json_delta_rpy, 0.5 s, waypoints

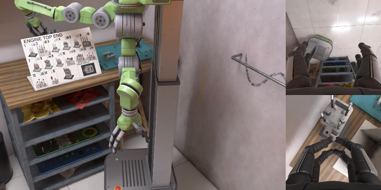R 592 -477 1018, -22 -36 -91, -88 48 2, 4, tips 18 -9 147, 18 11 147, -18 6 145, -18 -6 145. L 96 468 924, 0 0 -100, 93 37 0, 126, tips 18 74 147, 18 -74 147, -18 -74 147, -18 74 147. Base. Camera 159 1439 1782, -10 -84 -54, -99 10 2

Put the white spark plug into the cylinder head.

{"right": {"position": {"x": 4.8, "y": -2.5, "z": -0.4}, "rotation": {"roll": -0.1, "pitch": -0.4, "yaw": 0.2}, "grip": 0.00, "thumb": {"thumb_x": 0.0, "thumb_y": 11.0, "thumb_z": -5.0}, "index": {"index_x": 0.0, "index_y": -16.1, "index_z": -7.5}, "middle": {"middle_x": 0.0, "middle_y": -11.2, "middle_z": -5.2}, "ring": {"ring_x": 0.0, "ring_y": 11.1, "ring_z": -5.2}}, "left": {"rotation": {"roll": 0.0, "pitch": 0.1, "yaw": 0.0}}, "base": {"forward": 0.1, "left": 0.0, "turn_left": 0.0}}
